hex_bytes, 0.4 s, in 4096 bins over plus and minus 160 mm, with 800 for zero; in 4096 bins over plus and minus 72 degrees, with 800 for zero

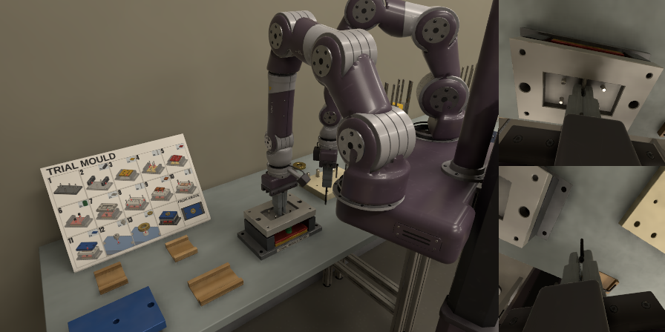R 221 516 909, 0 100 0, 28 0 96, 8. L 64 553 822, 0 100 0, 84 0 54, 4. Base. Camera 644, -2 44 90, 100 5 0

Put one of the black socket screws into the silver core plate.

7FD803800800800800EE38057FC852800800800FFF800800800
